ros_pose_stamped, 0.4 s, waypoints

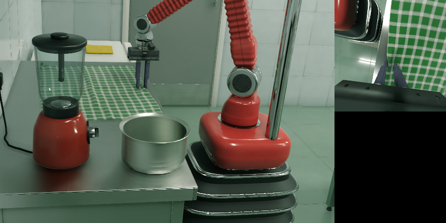R 405 -213 13, 1 1 -100, 100 8 1, 23. Camera 690 1697 693, -19 -90 -38, -98 18 7
pose: {position: {x: 0.4051, y: -0.2130, z: 0.0132}, orientation: {x: 0.680, y: 0.733, z: 0.005, w: 0.001}}
gripper: {position: 0.0225}

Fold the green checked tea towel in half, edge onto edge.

pose: {position: {x: 0.4113, y: -0.2121, z: 0.0112}, orientation: {x: 0.676, y: 0.736, z: 0.007, w: 0.002}}
gripper: {position: 0.0065}
